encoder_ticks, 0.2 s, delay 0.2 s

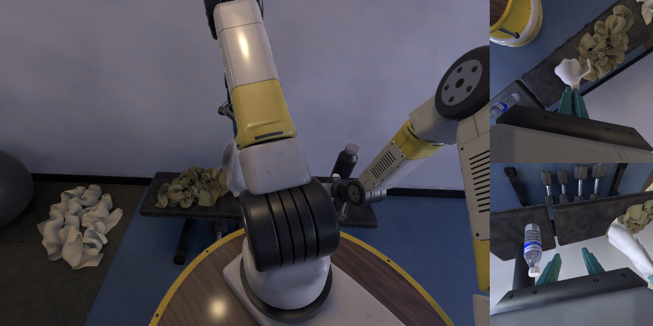R joints -37 68 0 112 -26 -32 9, 484 285 703, 25 60 -76, -82 55 17, 49. L joints 60 43 4 92 -12 37 -52, 396 635 794, 1 0 -100, 7 100 0, 5. Camera -82 63 1404, 47 52 -71, 74 -67 0
1633,2817,2047,3322,1751,1688,2151,49,2729,2542,2096,3093,1908,2473,1461,5

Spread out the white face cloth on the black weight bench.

1617,2858,2042,3299,1712,1614,2116,49,2664,2519,2043,3118,1961,2467,1644,0
